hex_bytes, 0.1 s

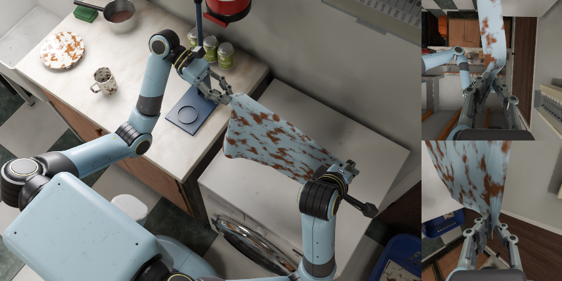R 278 949 357, 50 67 55, 39 -74 55, 2. L -13 945 566, 75 34 -57, 61 -1 79, 3. Camera 1432, -6 90 42, 100 7 0

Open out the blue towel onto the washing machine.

8027E481A800800800FF78307FF811800800800F23
